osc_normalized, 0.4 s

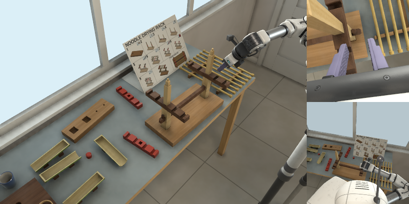R 618 169 242, 47 13 -87, 29 -96 1, 36. Base. Camera -162 963 1100, 61 -32 -72, -47 -88 0

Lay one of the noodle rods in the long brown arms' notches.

[0.118, -0.299, -0.373, -0.011, 0.061, 0.031, 0.52, 0.000, 0.000, 0.000]
